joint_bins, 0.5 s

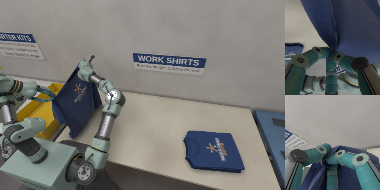R joints 117 8 -92 75 -136 46 35, 689 136 516, 81 55 -20, -3 -31 -95, 8, tips 0 -11 148, -7 1 137, -16 9 148. L joints 125 39 -43 121 -114 136 107, 315 134 515, 54 -37 -76, 52 86 -5, 0, tips 0 3 147, 12 -6 149, -5 -6 148. Torso joints 322. Base. Camera -148 -550 1045, 72 22 -66, 25 -97 -4

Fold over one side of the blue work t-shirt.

127 154 108 156 146 133 110 0 128 128 128 128 128 128 128 128 128 91 94 135 164 114 110 188 73 128 128 128 128 128 128 128 128 128 129 128 128 128
